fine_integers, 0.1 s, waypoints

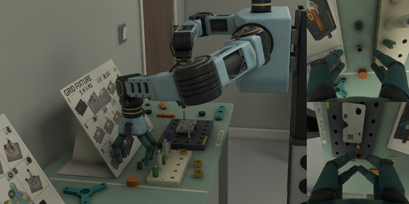R 318 -81 106, 0 -1 -100, 100 10 0, 10, tips 19 -11 131, 19 15 131, -19 6 128, -19 -6 128. L 397 297 46, 0 0 -100, -100 6 0, 66, tips 19 41 131, 19 -41 131, -19 -41 131, -19 41 131. Base. Camera 17 1439 596, 25 -92 -30, -97 -25 -5
31836,-8118,10642,21086,23225,-115,1042,1858,-1140,13069,1857,1522,13086,-1857,625,12799,-1857,-628,12799,39732,29656,4637,21518,-22824,-24,6642,1859,4114,13090,1857,-4148,13128,-1857,-4138,13129,-1857,4085,13114,0,0,0

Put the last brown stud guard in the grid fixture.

31875,-8088,10300,21170,23235,-11,0,1857,-307,12761,1857,325,12609,-1857,123,12587,-1857,-248,12627,39758,29657,4629,21679,-22742,-102,6721,1859,4195,13088,1857,-4173,13129,-1857,-4254,13127,-1857,4203,13113,-39,-8,-4
